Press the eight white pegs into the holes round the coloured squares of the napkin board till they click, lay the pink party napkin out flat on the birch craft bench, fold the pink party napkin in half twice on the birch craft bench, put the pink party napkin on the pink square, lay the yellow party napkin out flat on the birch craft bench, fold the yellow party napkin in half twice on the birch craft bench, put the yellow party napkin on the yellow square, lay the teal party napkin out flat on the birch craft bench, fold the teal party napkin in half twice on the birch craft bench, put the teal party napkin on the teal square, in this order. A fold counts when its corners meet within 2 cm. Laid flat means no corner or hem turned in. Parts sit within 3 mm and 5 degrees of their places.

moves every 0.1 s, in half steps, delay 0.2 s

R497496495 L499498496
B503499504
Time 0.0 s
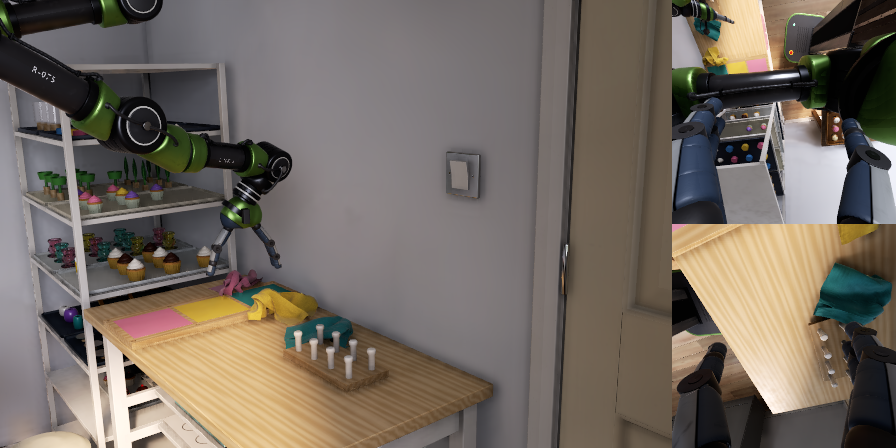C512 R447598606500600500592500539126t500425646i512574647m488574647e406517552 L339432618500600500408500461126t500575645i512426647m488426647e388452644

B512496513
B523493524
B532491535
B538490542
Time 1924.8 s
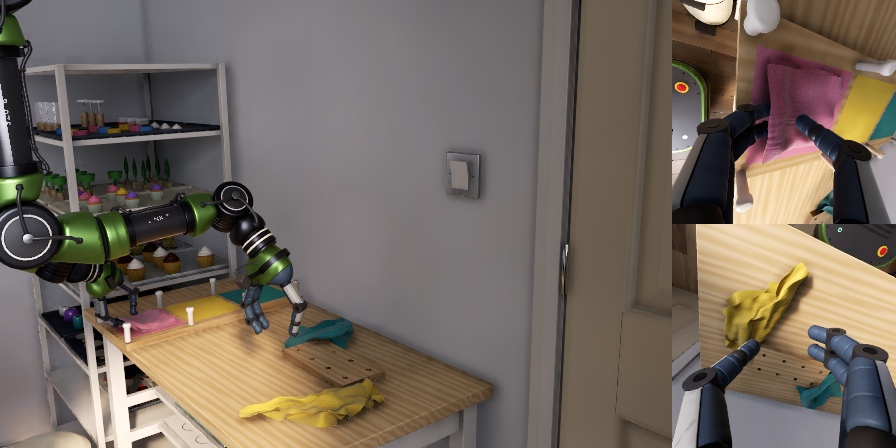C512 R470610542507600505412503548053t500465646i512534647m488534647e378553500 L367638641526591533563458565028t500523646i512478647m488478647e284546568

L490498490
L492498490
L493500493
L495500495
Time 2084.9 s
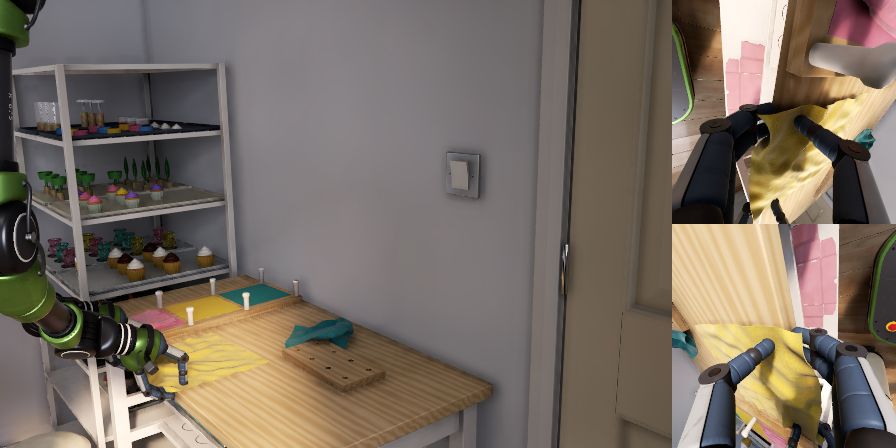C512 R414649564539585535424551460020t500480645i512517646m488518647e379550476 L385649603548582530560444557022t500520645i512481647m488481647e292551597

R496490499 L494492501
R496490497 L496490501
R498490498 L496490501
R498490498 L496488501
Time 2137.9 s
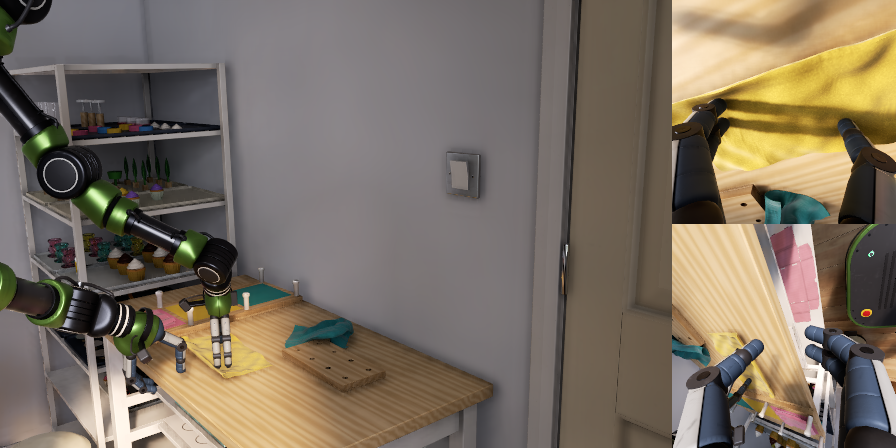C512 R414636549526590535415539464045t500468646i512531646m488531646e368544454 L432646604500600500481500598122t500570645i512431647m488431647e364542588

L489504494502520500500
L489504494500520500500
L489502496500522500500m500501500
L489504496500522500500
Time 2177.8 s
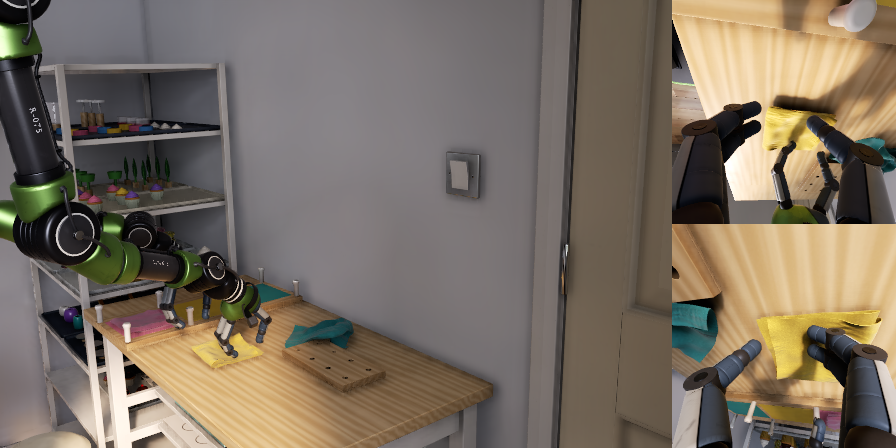C512 R446643603501595532415518450050t500466645i512533646m488533646e387556512 L413632618519597488576493565050t500534646i512467647m488467646e310557588

R504500501
R504500501
R504500501
R504498501
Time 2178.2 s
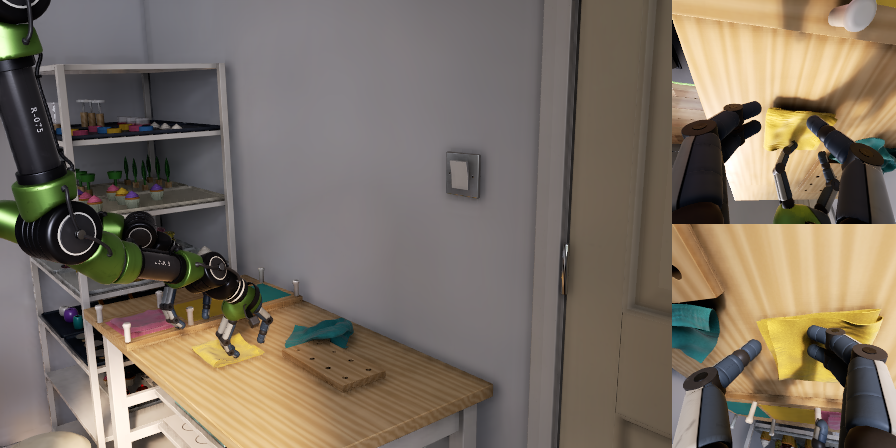C512 R447643604501595532415518450050t500466645i512533646m488533646e387556513 L413632618519597488576493565050t500534646i512467647m488467646e310557588

R504498499
R504498499
R504500501i500499500
R504500501
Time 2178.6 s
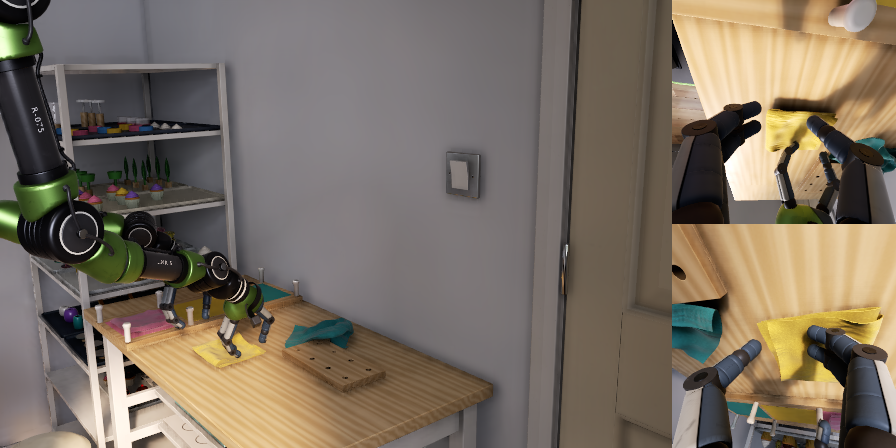C512 R448643604501595532415518450050t500466645i512533646m488533646e388556513 L413632618519597488576493565050t500534646i512467647m488467646e310557588

hold
hold
hold
hold
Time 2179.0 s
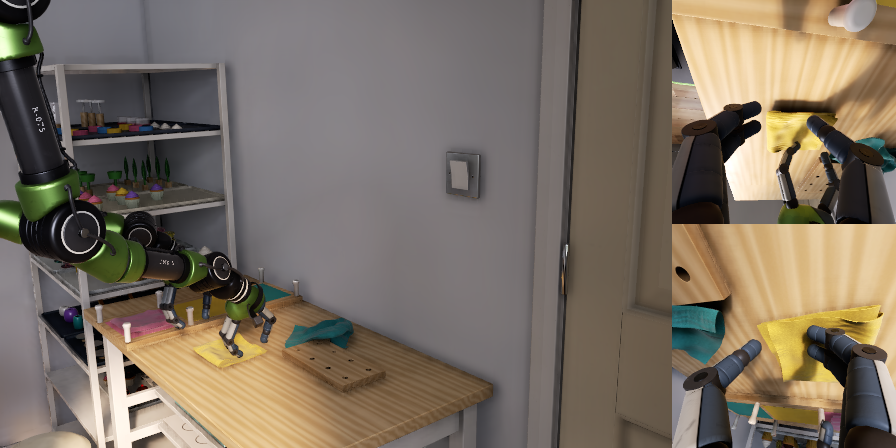C512 R448643604501595532415518450050t500466645i512533646m488533646e388555514 L413632618519597488576493565050t500534646i512467647m488467646e310557588

R500492498
R498486498
R499480496
R499474496
R498472498
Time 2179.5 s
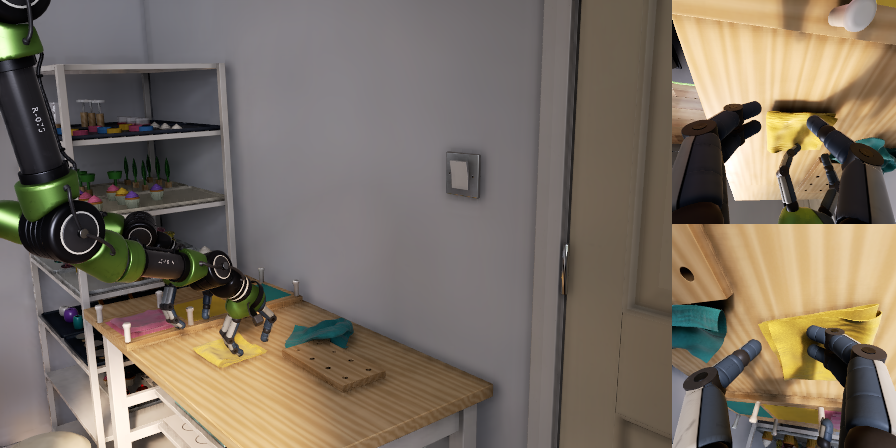C512 R449642604501595532415518450050t500466645i512533646m488533646e388556513 L413632618519597488576493565050t500534646i512467647m488467646e310557588

R500470498
R500474498
R500480498
R500488498
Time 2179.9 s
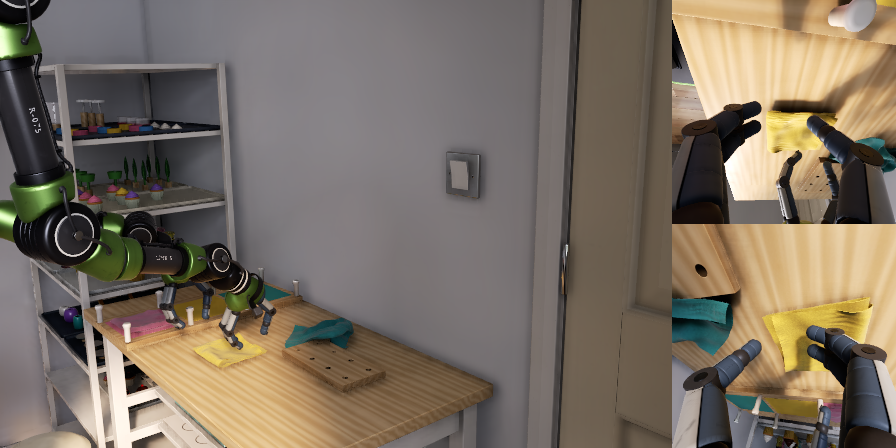C512 R449638604501595532415518450050t500466645i512533646m488533646e387556512 L413632618519597488576493565050t500534646i512467647m488467646e310557588

hold
hold
hold
R494494487502502498500 L499500496t500497499i500502500m500501500
R491492476503504496500 L499500494t500494498i500504499m500504499
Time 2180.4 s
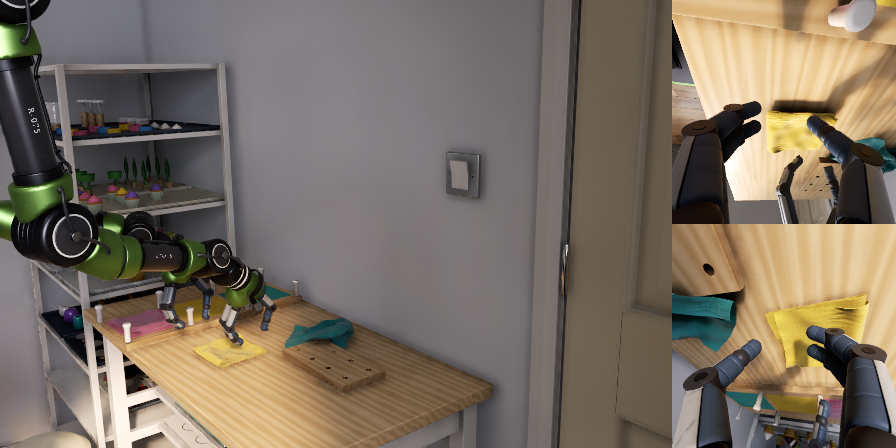C512 R449636604501595532415518450050t500466645i512533646m488533646e386556511 L413632618519597488576493565050t500534646i512467647m488467646e310557588

R487488463503506496500 L502500492500500502500t500498499i500501500m500501500
R484486456503506495500 L502498490501500504500t500495499i500504499m500504499
R481488449503506495500 L504498489t500502501i500499501m500500501
R482488447503506495500 L504498489501500504500
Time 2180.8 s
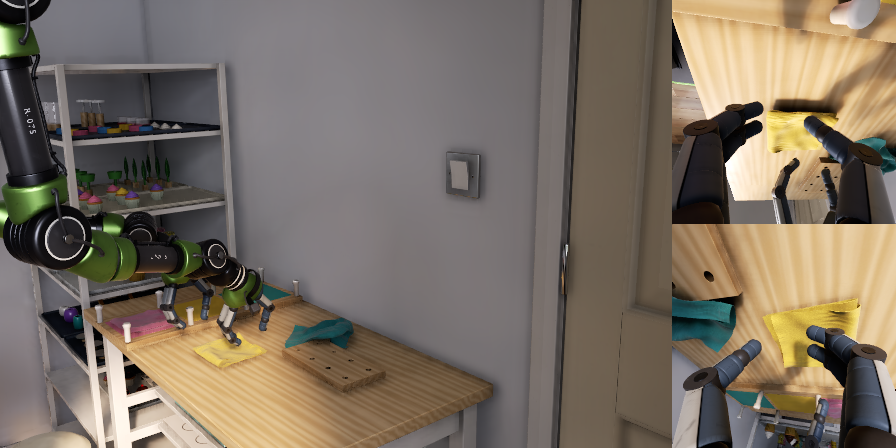C512 R448635600503594533415520451050t500466645i512533646m488533646e384557507 L413633618519598488576493565044t500530645i512470646m488469646e310557588

R482488447503506495500 L504498489499500504500
R480488447503506495500 L504498491499500504500
R478488447503506495500 L504498491501500504500
R478488447503506495500 L504500491501500504500
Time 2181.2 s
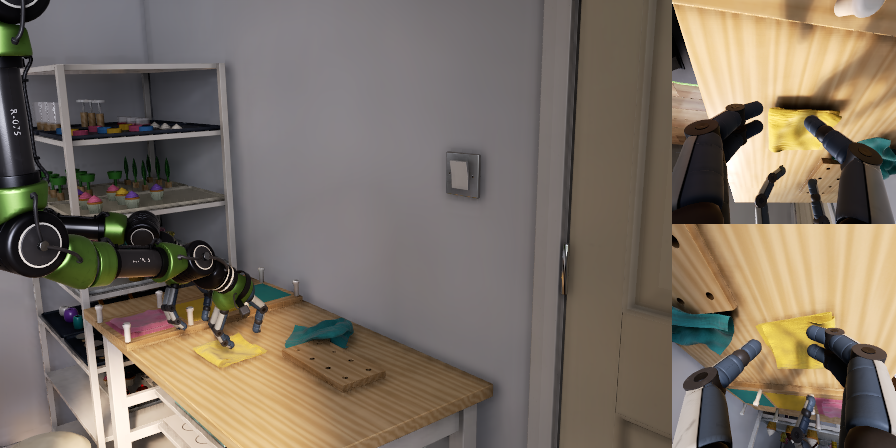C512 R445633592507593535414523455050t500466645i512533646m488533646e378557499 L414632616516598489576495565046t500532645i512469647m488469647e311557589

R480488447503508495500 L504500489501502504500
R480488445503508495500 L504500489499502504500
R482488447503506495500 L504498489499502504500
R481486449503506495500 L504500489499500504500
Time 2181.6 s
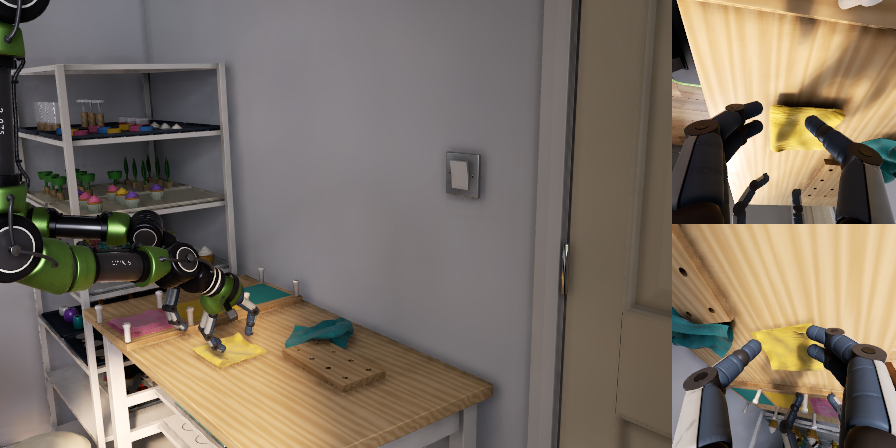C512 R442631583511593536413526459050t500466645i512533646m488533646e371556491 L415632614514598489576497565046t500532646i512469647m488469647e313557589

R483486452503506495500 L504500489501500506500
R481486451503506495500 L504500489
R481486449503506495500 L509500487501500506500
R478488449503508495500 L509500484501500506500
